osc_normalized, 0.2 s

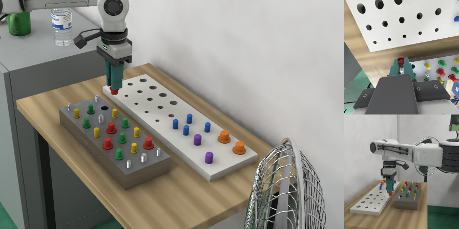R 735 150 893, 0 0 -100, 0 -100 0, 15. Base. Camera 120 -882 1560, 52 66 -54, 80 -59 5

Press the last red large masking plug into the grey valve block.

[-0.143, -0.093, -0.001, 0.000, 0.000, 0.000, 1.00, 0.000, 0.000, 0.000]
